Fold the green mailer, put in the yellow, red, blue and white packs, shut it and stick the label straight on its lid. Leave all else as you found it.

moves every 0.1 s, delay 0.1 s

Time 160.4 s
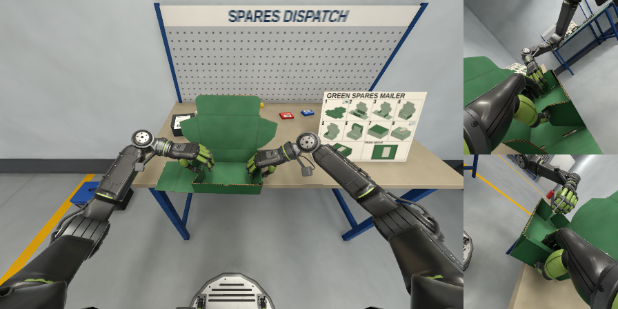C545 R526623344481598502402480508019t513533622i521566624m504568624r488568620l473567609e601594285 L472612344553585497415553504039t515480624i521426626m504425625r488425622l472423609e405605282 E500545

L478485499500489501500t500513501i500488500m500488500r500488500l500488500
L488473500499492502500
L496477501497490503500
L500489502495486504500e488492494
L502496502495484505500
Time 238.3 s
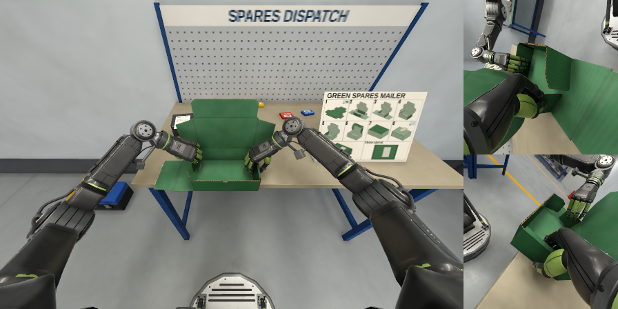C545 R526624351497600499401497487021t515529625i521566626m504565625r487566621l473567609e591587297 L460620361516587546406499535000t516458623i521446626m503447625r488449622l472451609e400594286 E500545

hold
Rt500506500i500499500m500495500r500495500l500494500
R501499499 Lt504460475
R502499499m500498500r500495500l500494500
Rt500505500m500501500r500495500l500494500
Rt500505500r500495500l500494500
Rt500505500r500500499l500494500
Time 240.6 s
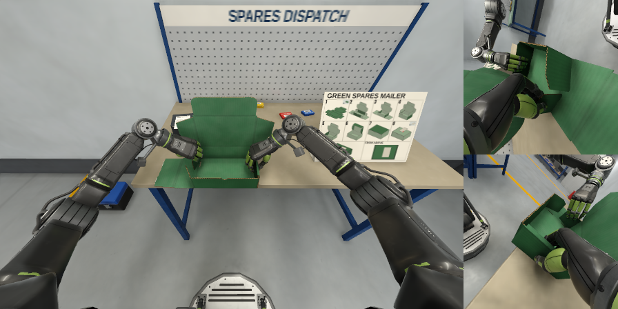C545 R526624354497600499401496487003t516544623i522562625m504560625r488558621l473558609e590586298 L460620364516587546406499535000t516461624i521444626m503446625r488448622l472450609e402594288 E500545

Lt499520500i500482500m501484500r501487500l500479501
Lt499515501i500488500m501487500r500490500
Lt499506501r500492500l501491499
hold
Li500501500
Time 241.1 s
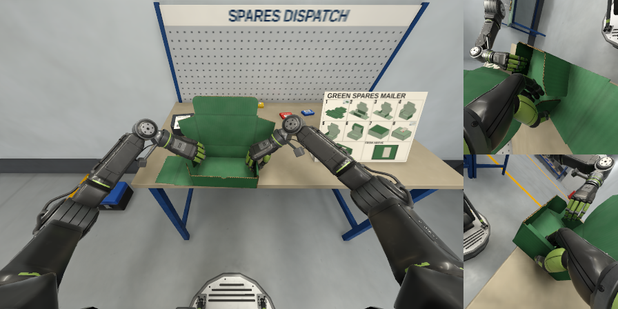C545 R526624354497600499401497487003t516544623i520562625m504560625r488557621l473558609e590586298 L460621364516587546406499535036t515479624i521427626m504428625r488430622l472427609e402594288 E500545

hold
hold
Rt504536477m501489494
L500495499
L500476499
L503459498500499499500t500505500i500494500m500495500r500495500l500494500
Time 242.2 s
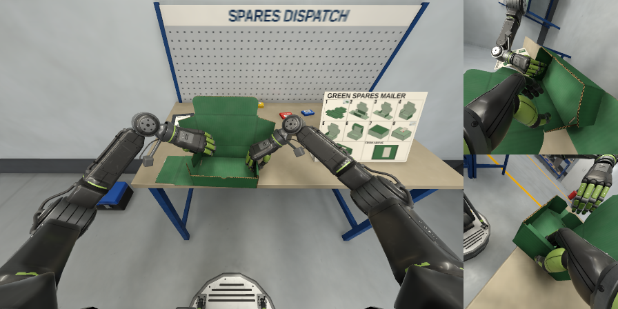C545 R526624354497600499401497487003t516544623i520562625m504560624r488557621l473558609e590586298 L473605357515587547402508517047t515484624i521421626m504422625r488422622l472420609e401593288 E500545

Rt503536478 L540493477498484491500
L529495483498484491500
L517497489498484491500
L511498492498484491500
L510498492498484491500
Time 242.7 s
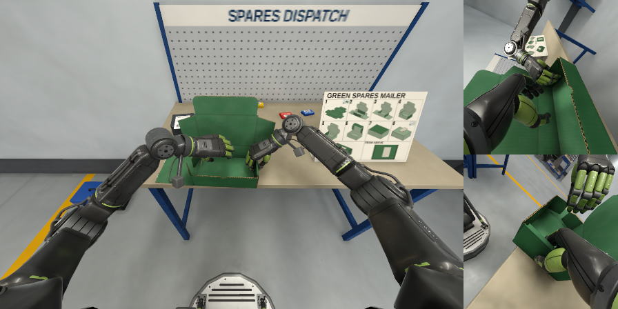C545 R526624354497600499401497487003t516544623i520562625m504560624r488557621l473558609e590586298 L490603348515586549405526483048t515484624i521421626m504422625r488421622l472420609e406602284 E500545

L510498492498484492500
L511498492498484492500
L511498493499484491500
L511498493499484492500
L511498492498484492500
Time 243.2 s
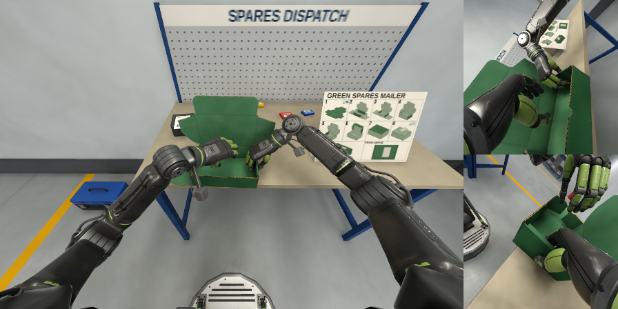C545 R526624354497600499401497487003t516544623i520562625m504560624r488557621l473558609e590586298 L495602345514586550418538457048t515484624i521421626m504422625r488421622l472420609e413610280 E500545

Rt502535478 L511499492498484492500
L511499492498484492500
L510498492499484492500
L510498493499484492500e525511494
L511498493498484492500e517503502
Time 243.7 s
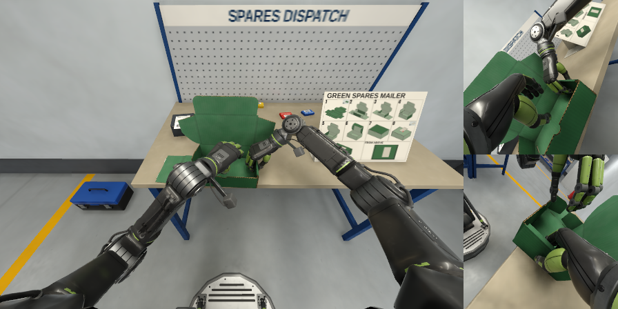C545 R526624354497600499401496487003t516544623i520562625m504560624r488557621l473558609e590586298 L501602341512585551442547434048t515484624i521421626m504422625r488421622l472420609e428620275 E500545

L513499493498484492500e514498507
L516500492498483492500e518498507
L523504491498483492500e531504500
L530509490498485492500t500499500i500501500m500501500r500501500e541508491
L532517492499488493500e536509487
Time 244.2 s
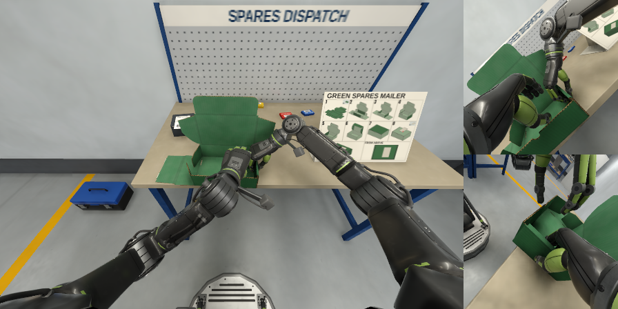C545 R526624354497600499401497487003t516544623i520562625m504560624r488557621l473558609e590586298 L511603337509586551473551418048t515484624i521421626m504422625r488421622l472420609e440621276 E500545

Rt501535479 L528522495500491495500e523504492
L516515498e509500498
L504504499500499499500e502499501
hold
hold
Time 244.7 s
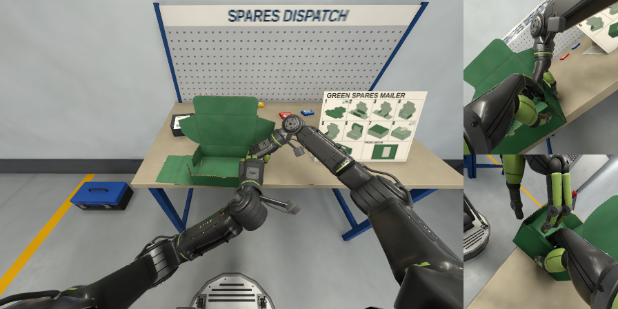C545 R526624354497600499401496487003t516544623i520562625m504560624r488557621l473558609e589586298 L520610336509586551486552416046t515483624i521422626m504423625r488422622l472420609e450623272 E500545

hold
hold
R500500499t499528485i500479492m501491496l500501500
R499502500t498522489i500483494m501492497r500495498
Rt497518492i500485495m500494498r500496498
R499500499t496516493i499487496m500495498
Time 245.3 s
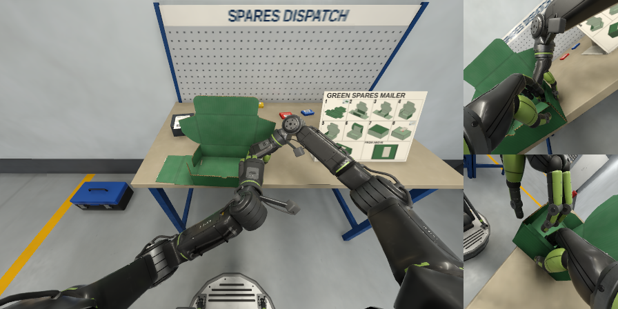C545 R526624354496600499401496487004t516542623i522562625m505560624r488556621l473558609e589586299 L520610336509586551485552416046t515483624i521422626m504423625r488422622l472420609e450623273 E500545

Rt497515494i499488496
Rt497514494i499489496m500496498r500497499
Rt497513495i499490497r500498499 Lt500499500i500501500r500501500l500501500
Rm500497499 L498500501500502500500m500501500
Rt498512495i500491497 L496501503500504500500
L495502504500505500500i500501500
L496502503500505500500
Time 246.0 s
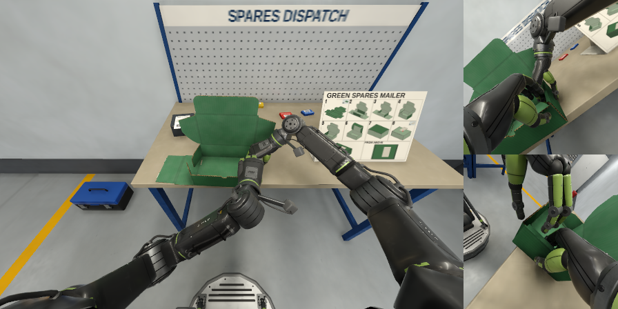C545 R526624354496600499401496487004t515542624i521562625m504560625r487557621l473559609e589586299 L520611337510586551483552416045t515483624i521423626m504423625r488423622l472421609e448623273 E500545

L497503502
L498505500
L499507499
L499506500t500495500i500506500m500505500r500505500l500506500
L499504501i500501500
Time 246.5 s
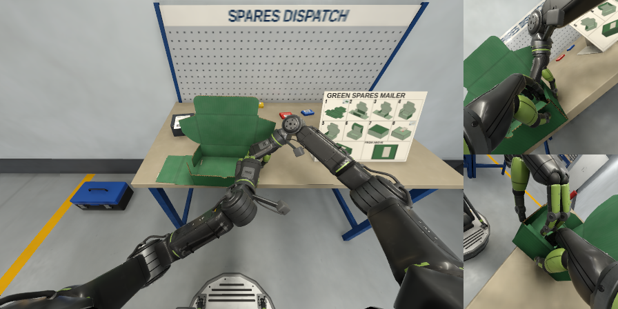C545 R526624355496600499401496487004t515542624i522562625m504560625r487557620l473559609e589586298 L519614338512586550479552417044t515483624i521423626m504424625r488423622l472421609e445623272 E500545

L499505502t500499500m500505500r500505500l501506500
L499506503t501492499i500505499m500501500r500504500l501504500
L499507504
L499507504
L499508504
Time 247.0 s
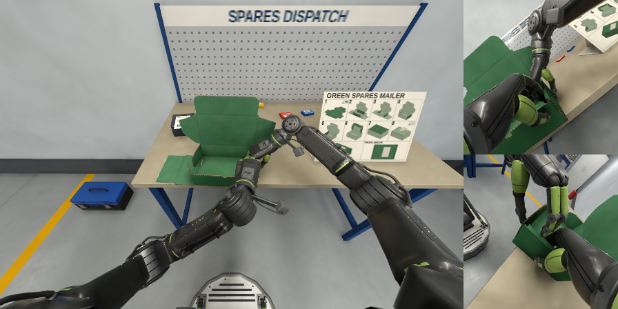C545 R526624355497600499401497487005t515541624i522562625m504560625r487557620l473559609e589586299 L519614339513585551479553418039t515480625i521424625m504429625r488430622l473428609e444624273 E500545

hold
hold
L499508503
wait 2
L499504501t500497499i500503500m500498499l500499500
L499499498t500500499i500501501m500496500r500496500l499496500
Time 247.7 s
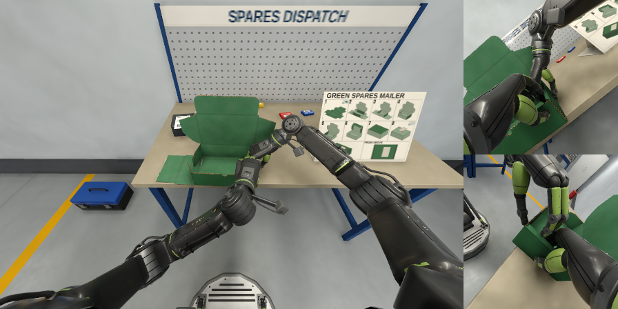C545 R526624355497600499401497488005t515541624i522562625m504560625r487557620l473559609e589586299 L519614339514584552480554418036t515478624i521425625m504429625r488431622l473429609e444624273 E500545

L499495497t500505500i500499500m500494500r500493500l499493500
L500492495t500507500i500498500r500492500l500492500
L502493495t500506501m500495501
L503498497
L502503499m500499500
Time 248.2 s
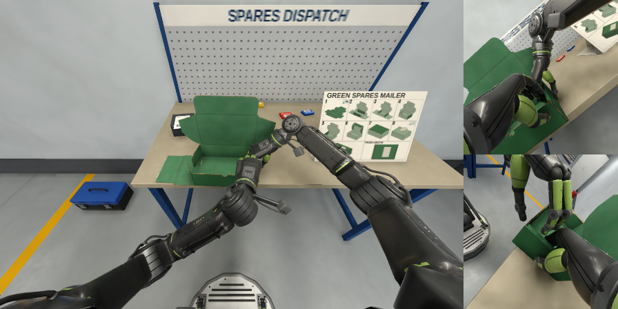C545 R526624354497600499401496487005t515542624i522562625m504560625r487557620l473559609e589586298 L520612337512586550479552417045t515483624i521423625m504423625r488423622l473421609e446623273 E500545

L500507499
L498507499
L497505499
L497506500
L498507500
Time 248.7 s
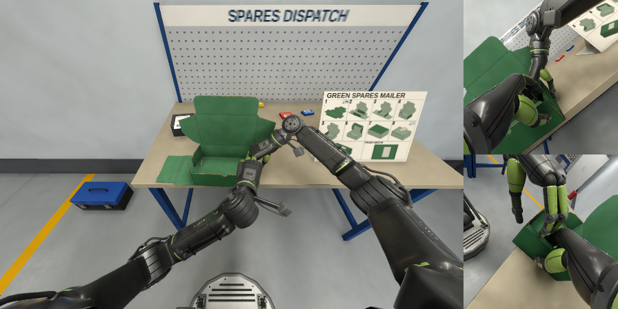C545 R526624355497600499401496487005t515542624i522562625m504560625r487557620l473559609e589586299 L520614337513585551479552417048t515484625i521421625m504422625r488422622l473420609e445624271 E500545

L497509501i499503500e495499501
L497511501
L497512502i499505501
L497513502i499506501
Li500508501
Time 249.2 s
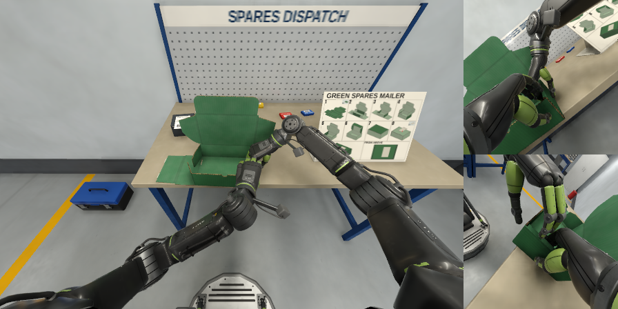C545 R526624355497600499401497487005t515542624i522562625m504560625r487557620l473559609e589586299 L520615338514584552479554419049t515484625i521417625m504422625r488422622l473420609e443624271 E500545

Li500510500
Rt499511496m500496498 Li500512500
Li499513499
Li499514499
L497512502i499515499
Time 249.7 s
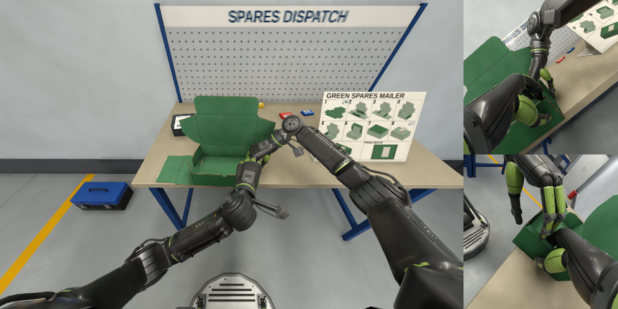C545 R526624355497600499401497487005t515541624i522562625m504560625r487557620l473559609e589586299 L520615338514584553480555419049t515484625i521417626m504422625r488422622l473420609e443624271 E500545

hold
Li499516498
Li499517498
Li499518498
R500501499 L497513501i499518498
